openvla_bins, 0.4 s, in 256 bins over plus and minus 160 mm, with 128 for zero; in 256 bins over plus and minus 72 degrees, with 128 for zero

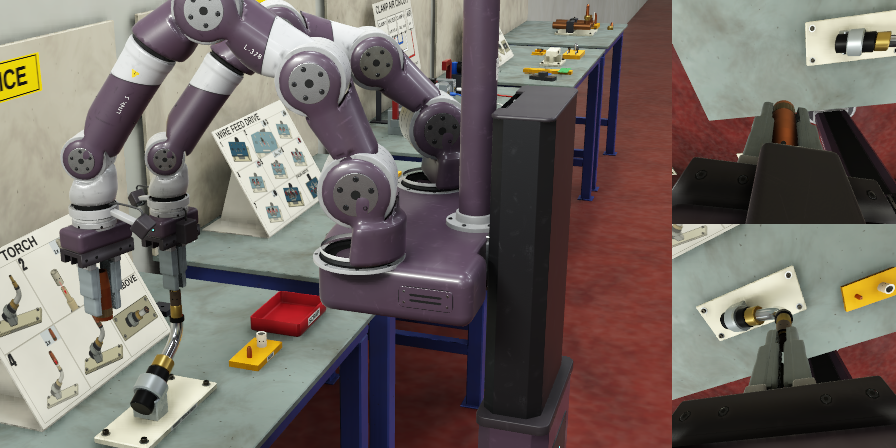R -276 97 1775, 2 95 32, 53 -28 80, 8. L -341 115 1516, 1 95 32, 62 -26 74, 25. Base. Camera 1668, -1 -95 -32

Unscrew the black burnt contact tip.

128 128 128 128 100 119 0 128 128 128 128 128 128 0 128 128 128
